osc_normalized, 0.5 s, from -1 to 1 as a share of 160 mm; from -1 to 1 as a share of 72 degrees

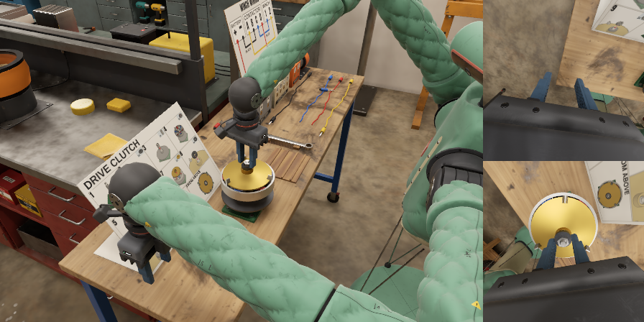R 614 303 168, 0 0 -100, 98 -20 0, 30. L 612 724 198, 0 0 -100, 0 -100 0, 46. Base. Camera 253 1045 807, 36 -70 -61, -90 -44 -2

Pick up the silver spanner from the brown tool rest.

[0.010, -0.285, 0.038, -0.053, 0.004, 0.219, 0.27, -0.001, -0.001, 0.001, 0.000, 0.000, 0.000, 0.16, 0.000, 0.000, 0.000]
